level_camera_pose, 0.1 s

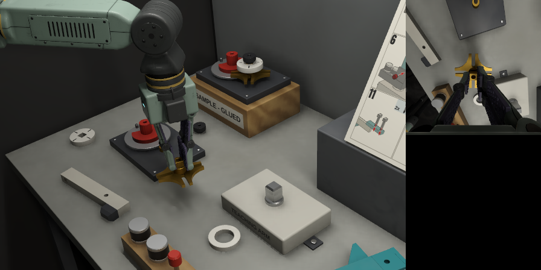R -102 569 813, 0 100 0, 94 0 33, 14. Base. Camera 664, -6 54 84, 99 10 0
R475642453500600500594500533014 B500500500

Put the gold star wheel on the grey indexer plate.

R472638459500600500598500522000
